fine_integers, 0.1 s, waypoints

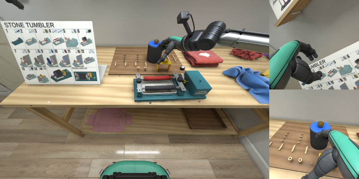R 647 -127 135, 19 58 -79, 98 -16 12, 96, tips 15 -17 119, 21 112 120, 4 113 121, -12 115 117, -28 111 97. L 574 335 353, 48 9 -87, -86 -15 -49, 38, tips 15 -20 125, 24 -73 125, 6 -73 125, -10 -40 66, -21 -39 59. Base. Head 0 34. Camera 201 0 374, 65 0 -76, 0 -100 0
64700,-12663,13516,-20218,-17931,-7915,9600,1472,-1731,11948,2079,11186,12000,398,11295,12079,-1218,11454,11691,-2820,11150,9661,57363,33546,35265,-20764,17380,-4487,3801,1482,-2032,12466,2369,-7338,12513,615,-7327,12535,-954,-4022,6638,-2102,-3883,5916,0,0,0,15,5997

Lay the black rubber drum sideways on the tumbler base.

67703,-14659,13516,-20337,-16182,-9315,9600,1472,-2031,11848,2083,11417,11959,397,11443,12055,-1222,11435,11750,-2822,11154,9658,57436,33542,35231,-20753,17431,-4516,3865,1467,-2038,12467,2367,-7343,12511,617,-7364,12529,-957,-4028,6639,-2080,-3876,5917,22,5,-4,7,5999
